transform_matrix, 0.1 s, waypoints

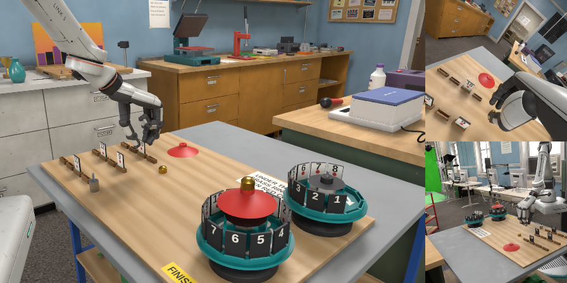R 439 468 118, 8 2 -100, 89 44 8, 15, tips 21 48 177, 33 85 179, 9 85 178, -14 57 94, -30 55 85. Base. Camera 335 -515 465, 29 89 -34, 95 -31 2
matrix: -0.440 0.895 0.077 0.439 0.898 0.439 0.024 0.468 -0.013 0.079 -0.997 0.118; gripper: 0.015; thumb: 0.021 0.048 0.177; index: 0.033 0.085 0.179; middle: 0.009 0.085 0.178; ring: -0.014 0.057 0.094; little: -0.030 0.055 0.085
base: 0.000 0.000 0.000

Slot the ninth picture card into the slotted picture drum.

matrix: -0.440 0.896 0.067 0.377 0.898 0.439 0.022 0.492 -0.010 0.070 -0.998 0.103; gripper: 0.016; thumb: 0.021 0.047 0.177; ring: -0.014 0.058 0.094
base: -0.001 0.000 0.000
